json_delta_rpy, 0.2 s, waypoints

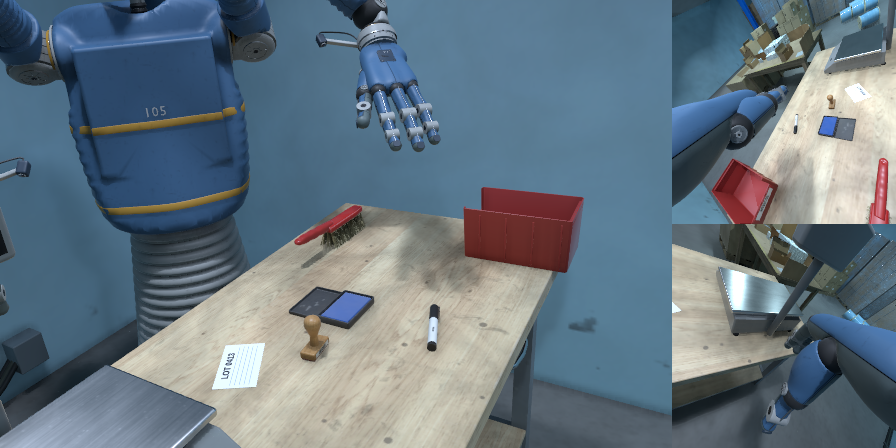R 804 -289 960, 0 0 -100, 100 0 0, 154, tips 26 -17 196, 37 167 199, 7 168 200, -22 168 194. L 563 489 1104, 7 -3 -100, -100 1 -7, 43, tips 93 -165 119, 47 -224 160, 8 -245 162, -30 -231 156. Camera 1718 123 1439, -90 19 -39, 24 97 -8

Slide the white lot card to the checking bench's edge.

{"right": {"position": {"x": -0.4, "y": -0.3, "z": 0.1}, "rotation": {"roll": 0.1, "pitch": -0.1, "yaw": 0.0}}, "left": {"position": {"x": 24.2, "y": -58.9, "z": -32.9}, "rotation": {"roll": -1.1, "pitch": -2.3, "yaw": -1.0}, "thumb": {"thumb_x": -0.7, "thumb_y": -0.6, "thumb_z": 0.1}, "index": {"index_x": 0.6, "index_y": -4.5, "index_z": -6.3}, "middle": {"middle_x": 0.0, "middle_y": 0.2, "middle_z": -0.3}, "ring": {"ring_x": 0.0, "ring_y": -0.1, "ring_z": -0.2}}}
